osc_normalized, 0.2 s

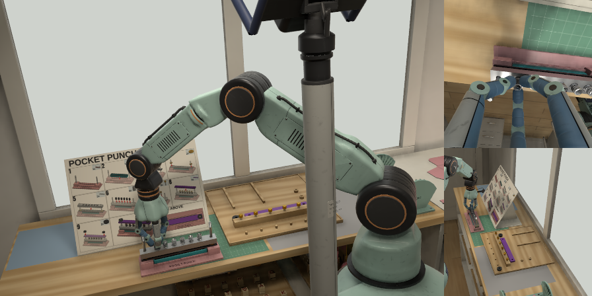R 443 407 77, 0 2 -100, -56 -83 -2, 9, tips 0 -12 146, 10 5 146, -12 7 146. Base. Camera -601 646 787, 84 -38 -38, -44 -90 -7

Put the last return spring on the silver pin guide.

[-0.001, 0.002, -0.019, 0.000, 0.000, 0.000, 1.00, 0.000, 0.000, 0.000, 0.000, 0.000, 0.000, 0.000, 0.000, 0.000, 0.000, 0.000, 0.000]
